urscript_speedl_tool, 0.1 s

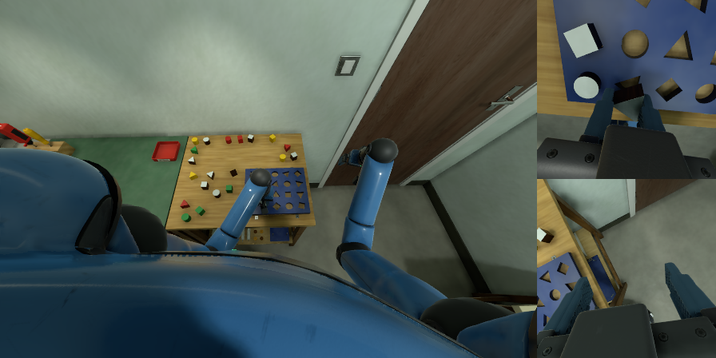R 349 606 417, 11 90 42, 97 0 -26, 94. L -27 780 321, 0 100 0, 100 0 -5, 33. Base. Camera 1636, 0 87 50, 100 0 0

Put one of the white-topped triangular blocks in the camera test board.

speedl(in_tool([0.000, 0.000, 0.000, 0.00, 0.00, 0.00]), a=5) # right
rq_move(0) # right
speedl(in_tool([0.000, 0.000, 0.045, 0.00, 0.00, 0.00]), a=5) # left
rq_move(255) # left
set_base([0.000, 0.000, 0.00])
